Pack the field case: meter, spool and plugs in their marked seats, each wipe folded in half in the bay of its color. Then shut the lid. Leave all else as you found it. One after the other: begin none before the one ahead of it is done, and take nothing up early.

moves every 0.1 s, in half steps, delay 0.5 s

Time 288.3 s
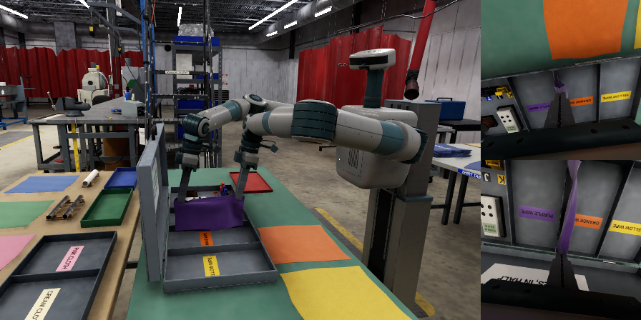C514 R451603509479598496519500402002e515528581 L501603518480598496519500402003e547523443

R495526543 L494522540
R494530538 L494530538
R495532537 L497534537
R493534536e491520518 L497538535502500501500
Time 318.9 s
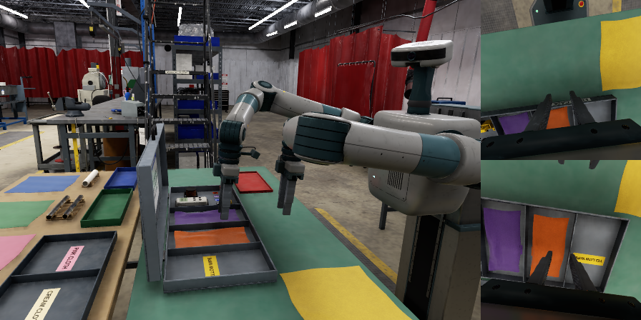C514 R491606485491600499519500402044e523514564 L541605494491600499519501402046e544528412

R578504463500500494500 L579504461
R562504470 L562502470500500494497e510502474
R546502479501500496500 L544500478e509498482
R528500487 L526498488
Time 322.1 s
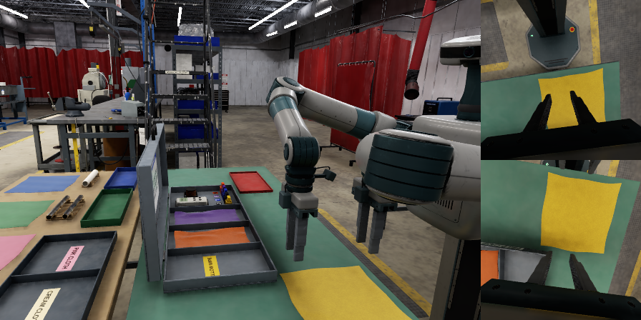C514 R539608431499600500520500402044e539511511 L589607440500600500518500402048e564529361

hold
hold
hold
hold
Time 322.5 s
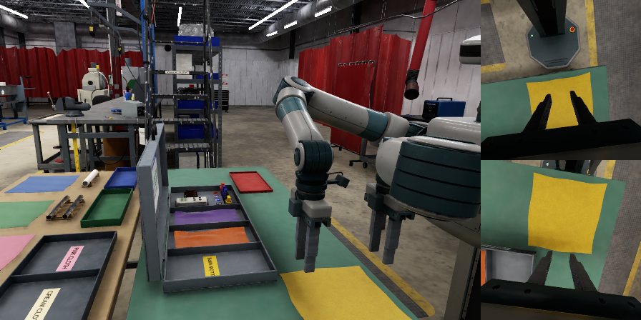C514 R542608422499600500520501402044e542511503 L592607431500600500519500402048e567529352

hold
R503512503 L503512503
R503528503 L503528503500500500503
R504548506 L505548504
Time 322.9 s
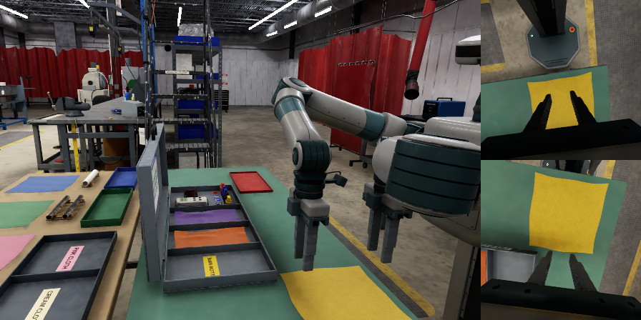C514 R542608423500600500520500402044e542511503 L591607432500600500519500402048e567529352

R505560508 L504560506500500500495
R505562508 L505562508
R506554507500502500500 L505558508
R506542502 L504546506
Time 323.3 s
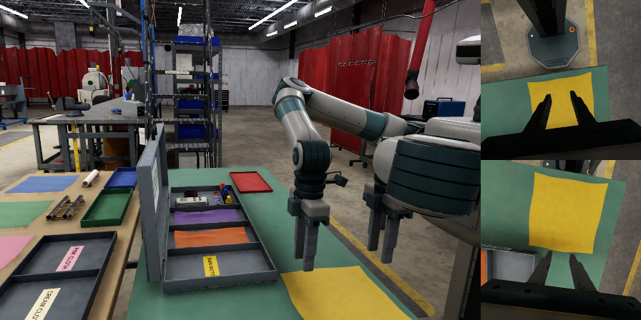C514 R542609423499600500520500402044e542512503 L591608432500600500519500402048e567529352

R506530502 L503532503
R504518501 L503518503
hold
hold
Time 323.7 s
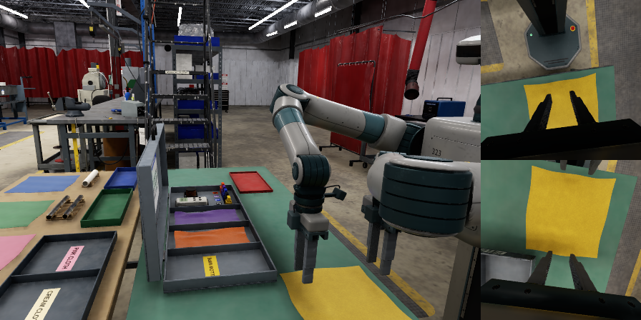C514 R542619424500600500520500402044e540517502 L592618433500600500519500402046e565538354

hold
hold
R502498501
hold
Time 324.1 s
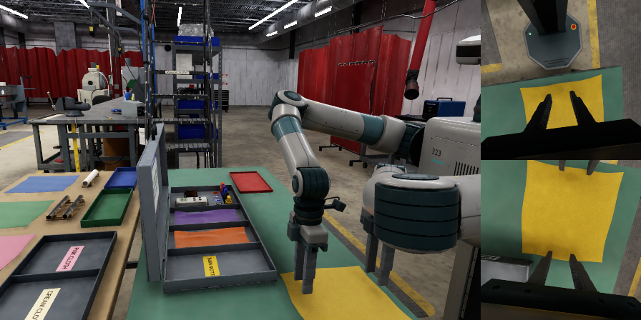C514 R543625424500600500519500402044e539521501 L592624433500600500519500402046e564544355

R503498499 L501498498
Re501496496
hold
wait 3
R501516496 L503518499500500500503e501510496
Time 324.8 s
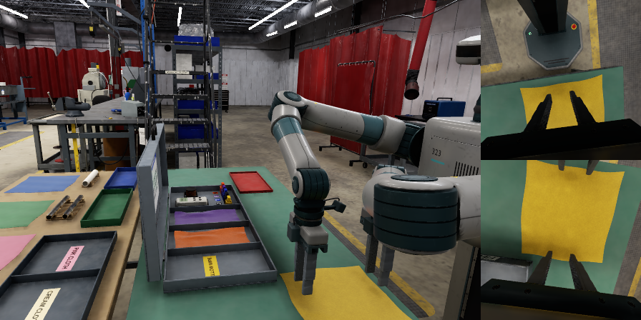C514 R543625424500600500519500402044e539522501 L592625433500600500519500402046e564544355

R503534493 L503536497
R502548490 L504548495500500500495
R501546492498500499500 L502544494
R502532494 L504530495
L503514499
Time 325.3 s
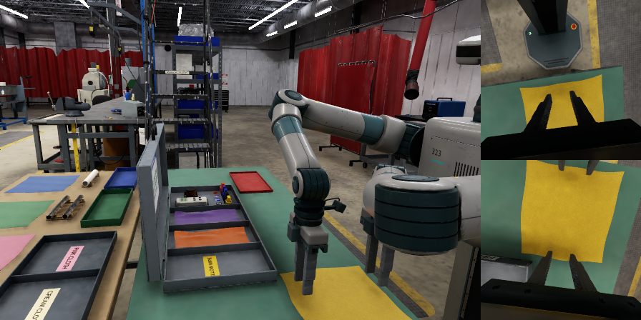C514 R543625424500600500519500402044e540521501 L592625433500600500519500402046e564544355

hold
hold
hold
hold
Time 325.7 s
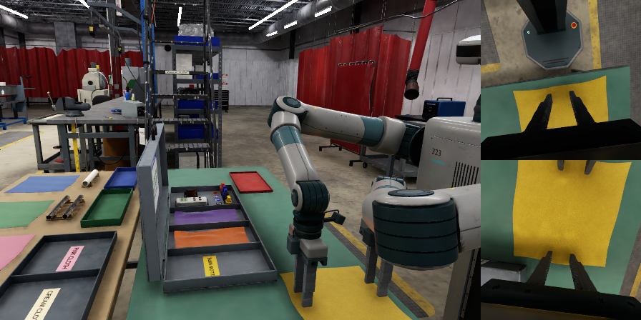C514 R543633422500600500519500402044e539526498 L592633432500600500519500402044e564550355

hold
R502500501
R502502501 L502500501
R502504501 L502502501
R502504501 L502504501
R502504501 L502504501
L502504501
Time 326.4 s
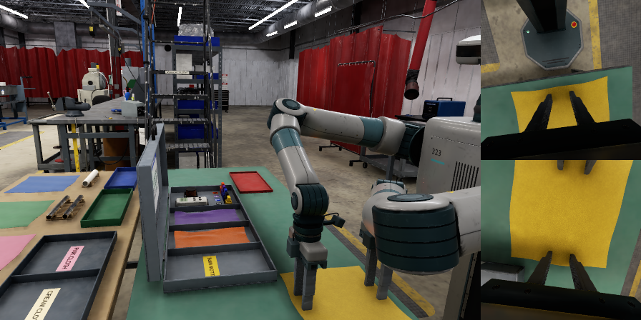C514 R543634422500600499519499402044e538527498 L592634432500600500519500402044e565551354

L502504501
L502504501
R502504501500500500495 L502504501500500500495
hold
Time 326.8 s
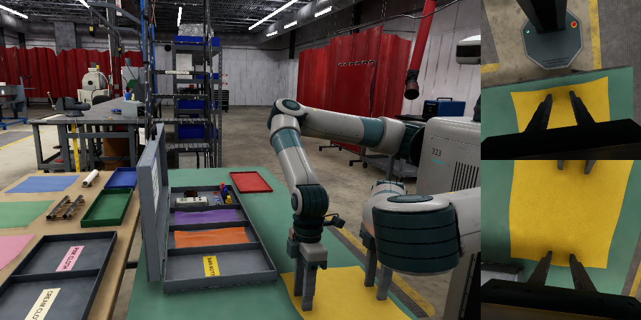C514 R543635422500600499519499402044e538528498 L592634432500600500519500402044e565552354

R502502501500500500495 L502502501500500500495
hold
R502504501501500498497 L502502501500500500497
hold
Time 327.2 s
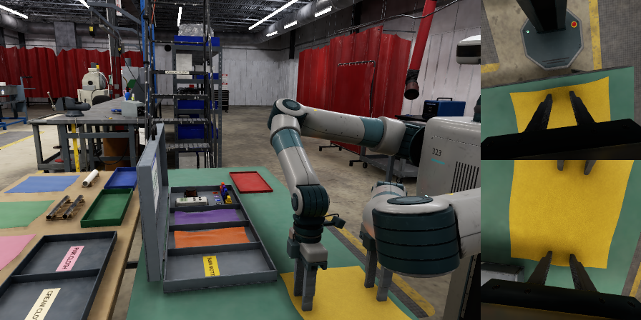C514 R543635422500600500519500402042e538528497 L593635432500600500519500402044e565552354

R502502501500500500495 L502502501500500500495
hold
R502504501500500500495 L500502500500500500495
hold
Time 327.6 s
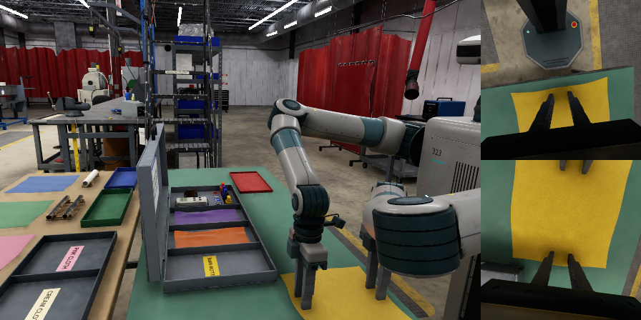C514 R543635422500600500519500402032e538528497 L593635432500600500519500402032e565552354

R502502501500500500497 L502502501500500500497
hold
R502504501500500500495 L502504501499500502495
hold
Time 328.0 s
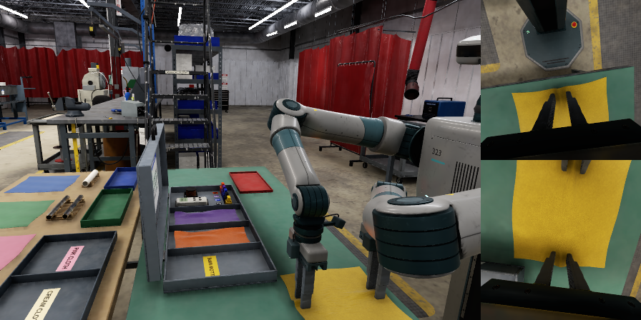C514 R543635422500600500519500402023e538528497 L593635432500600500519500402023e565552354

R502502501498500499495 L502502501500500500495
hold
R502504501
hold
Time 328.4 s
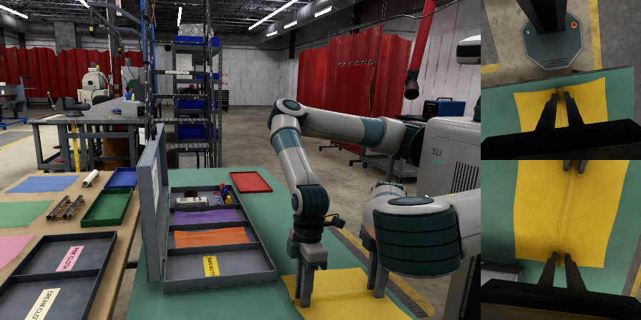C514 R543635422500600500519500402016e538528497 L593635432501600500519500402016e565552354

R502502501500500500497 L502502501500500500497
R502502501500500500497
R502502501500500500497 L502502501500500500497
hold
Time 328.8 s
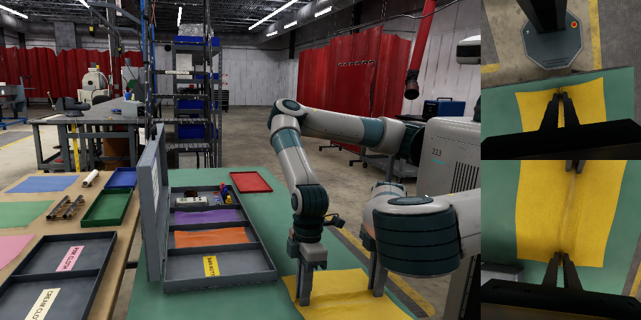C514 R543635422500600499519499402012e538528498 L593635432500600500518500402012e565552354

R501504498500500500497
L502504501
R501504498
L502502501
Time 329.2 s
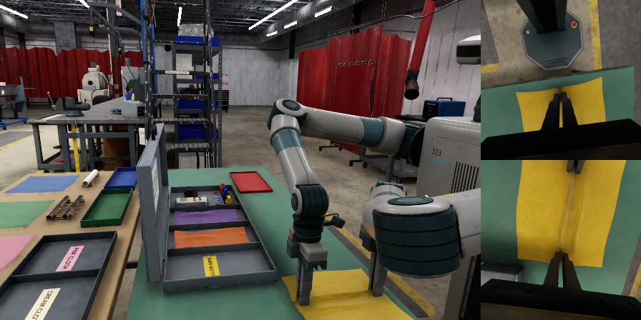C514 R543635422500600500519500402004e538528498 L592635432501600500518500402003e565553354

R500502500
R501502498499500502505
hold
hold
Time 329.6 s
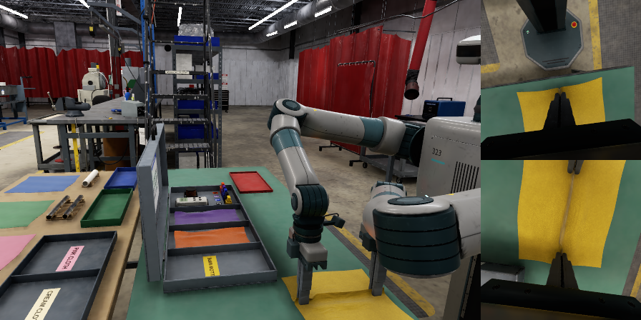C514 R543635422501600500519500402002e538528498 L592635432500600500518500402003e565553354

hold
hold
R500488500 L502490501
R500472500 L502474501
R502450501 L504452501
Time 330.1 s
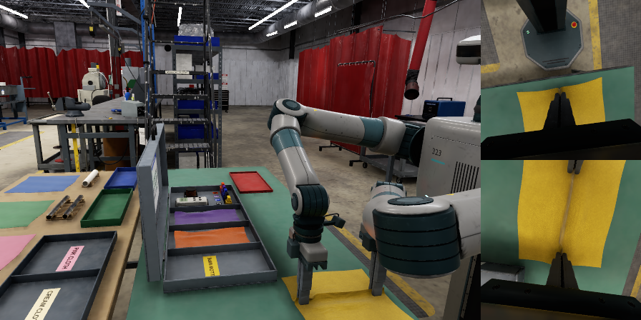C514 R543635422500600500519500402003e538528497 L592635432501600500519500402003e565553354

R504434501 L505434504499500502500
R504426501 L503426503
R504426501 L504426501
R502426501500498500500e510458512 L503426499
R499422502e511456515 L501424498500500500500
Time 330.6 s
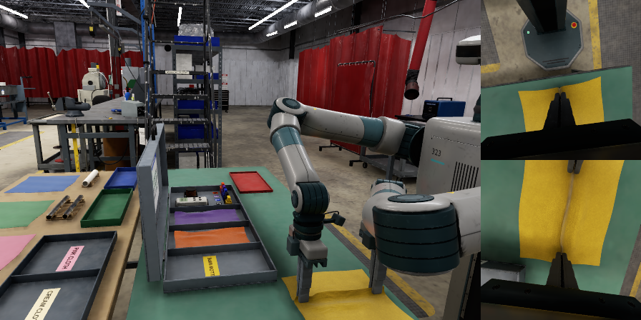C514 R543632422500600500519500402003e539527498 L592633432501600500519500402003e565551354

R495416502e513454516 L496418499
R492414504499500502500 L494416500499500502500
R489418502 L487418500e518434487
R484430503 L483428500499500502500e518442485
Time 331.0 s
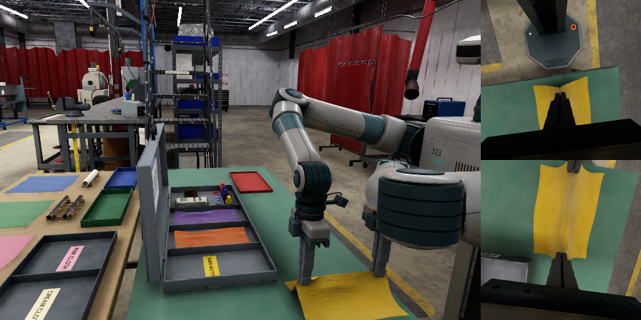C514 R543620422500600500519500402003e540520500 L593620432500600500519500402003e565542354

R478448501499500502500 L477444500499500502500
R470464500500500504500 L472462500499500504500
R460474500500500506500 L461474502500500506500
R448478502499500508500 L449478505499500508500
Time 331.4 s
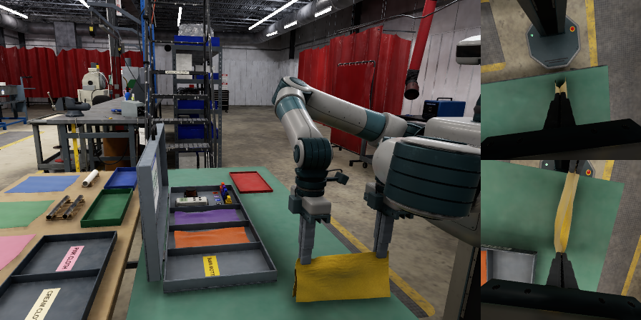C514 R542605423499600499519499402003e542511503 L592606432499600500519500402003e567530353

R437480502497500507500 L437480504499500508500
R428482503497500507500 L428480503497500507500
R421486505499500508500e496508499 L422484503497500507500
R417488505499500508500e497508497 L418486503499500508500
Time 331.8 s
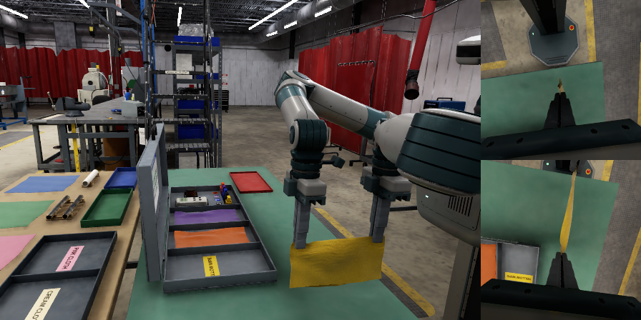C514 R537596423498600499519499402003e544506505 L587596432497600500519500402003e569521351

R414490506498500510500 L415488505499500508500
R412492508498502510500 L415490505499500508500
R414494506498502510500 L415492505499500508500e496506505
R415496505 L414496506499500508500e495504509
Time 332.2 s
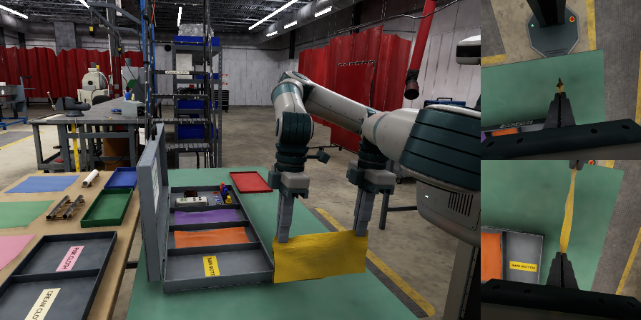C514 R526593423494600498520499402003e544507506 L575593433493600499519500402003e570520350

R416496501499500508500 L417498505499500508500
R416498501 L418500503
R416498501499500508500 L416500501500500506500
R415502500497500507500 L416502501500500506500
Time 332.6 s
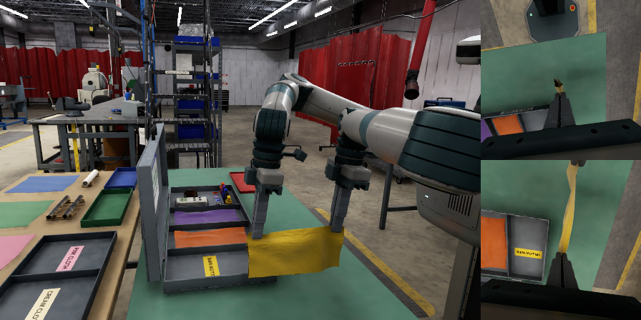C514 R510592424489599497519499402003e543508506 L560591433489599498518500402003e570520350

R415504500497500507500 L416504501499500508500
R416506501497500507500 L418506502
R423508501499500508500 L423508501500500506500
R429510501 L430508499500500506500
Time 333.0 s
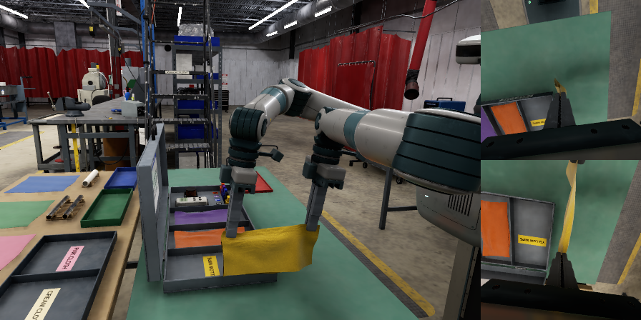C514 R495591425486599497519500402003e542512503 L545591434486599498519500402003e569521352

R443514498500500506500 L443512498500500506500
R455518496500500506500 L456516498498500506500
R470530493 L471530498
R481540493 L482542497
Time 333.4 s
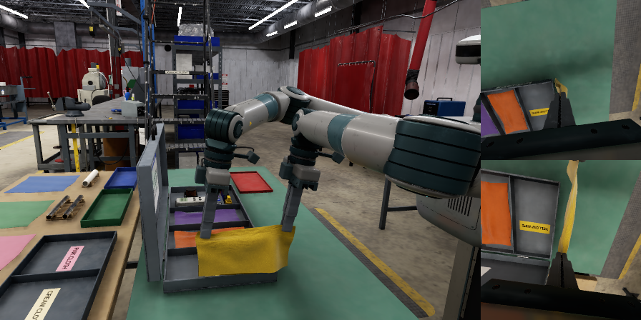C514 R480592425483599496519499402003e541518498 L529592434483598497519500402003e567523355

R489540494 L491544497
R495534496 L497536497501500503500
R498518499 L501520498
R502508501499500502500 L504508501
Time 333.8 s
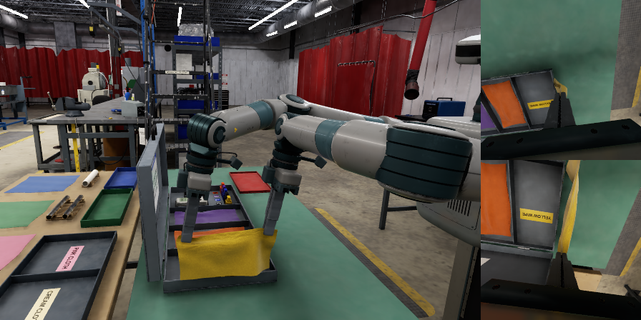C514 R469596424481598496519500402003e540525490 L519595433480598496519500402003e565527358

hold
hold
hold
hold
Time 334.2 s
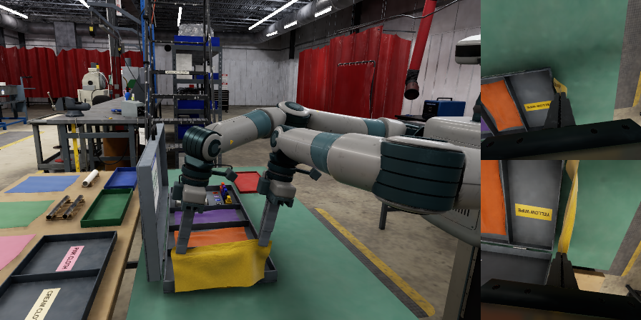C514 R467602423480598496519500402003e540529488 L517602433480598496519500402003e565530358

hold
hold
hold
hold
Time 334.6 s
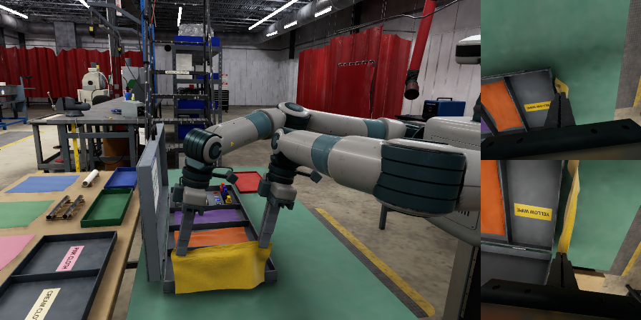C514 R467603423480598495519500402003e540529488 L517602433479598497519501402003e565531357

hold
hold
hold
hold
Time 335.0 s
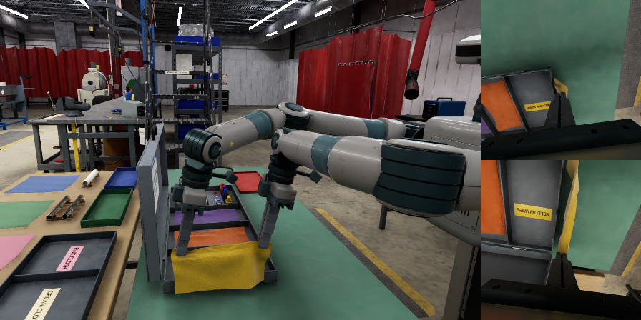C514 R467603423480598495519499402003e540529488 L517602433479598497519501402003e565531357

hold
hold
R500498511 L500500511
R501500522 L499500521
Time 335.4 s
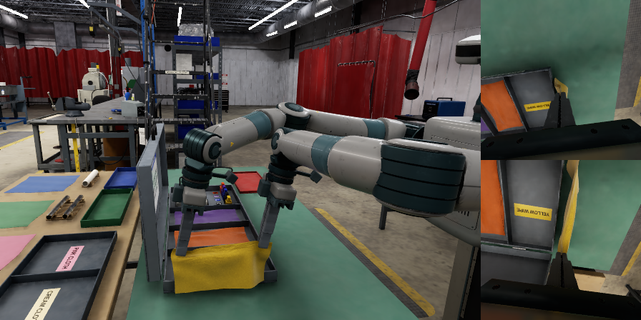C514 R467603423480598495519499402003e540529488 L517602433479598497519501402003e565531357

R497502535 L496504535
R498506544e494500528 L493506542
R497508548e494500528 L491510548e484502548
R498510546 L491512548500502500500e486506550
R497512544 L492514544
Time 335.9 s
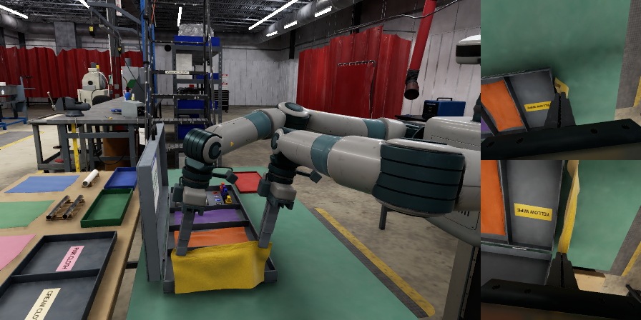C514 R467603424480598496519500402003e540529488 L517603433479598497519501402003e564531358

R497516542 L495518541
R496522539 L494522538500500500500
R497524537 L495526537
R497530537 L496532535
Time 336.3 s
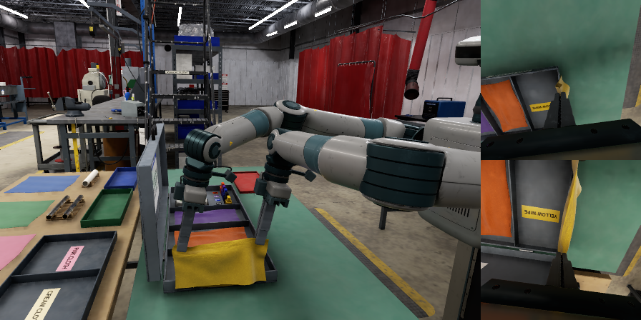C514 R466605431479598495519500402003e539528495 L515604441479598496519500402003e562532364

R497534535 L496536535
R497536535 L496536533
R496536533 L496536533
R496536533 L497536531
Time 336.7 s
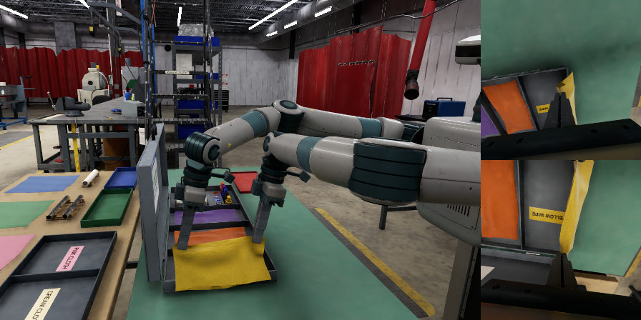C514 R465608438479598495519499402003e538528502 L514608448480598496518500402003e560534372

R496536533 L499536532
R499536532 L497534531
R498536529 L497534531
R496536528 L495534530
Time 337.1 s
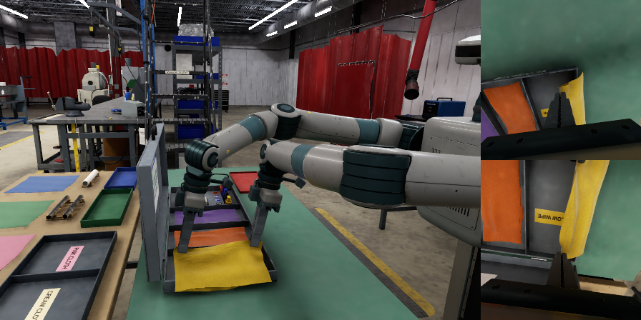C514 R464614445479598495519499402003e537531507 L512614455480598496518500402003e559538379

R496536528 L495534530
R497534531 L494532532
R498528533 L494530532
R498522533 L496524535
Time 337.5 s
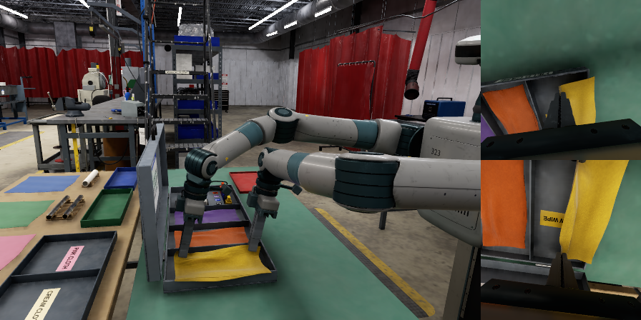C514 R463621451480598495519499402003e537535512 L512621460480598496518500402003e558542385

R499520532 L495522530
R498514527 L497514525
R497510520 L498510516
R498504510 L500504511
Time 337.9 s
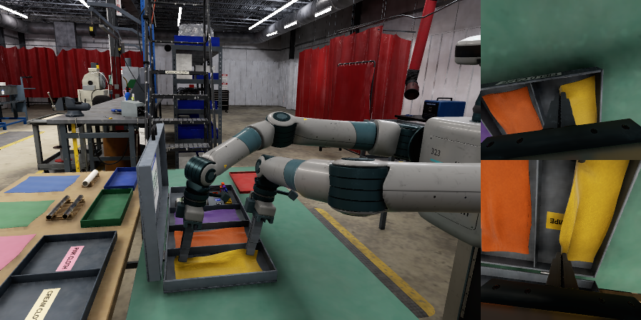C514 R462628456479598495519499402003e536539515 L510627466480598496518500402003e558546391

R501500503503502499500
hold
R503500499
hold
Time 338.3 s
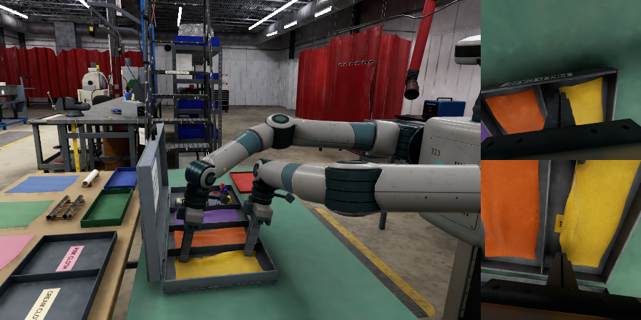C514 R461632462479598495519499402003e536541519 L509631471480598496518500402003e558550397

hold
R503498499499500502517 L503500499500500500517
L503500497
L501498496
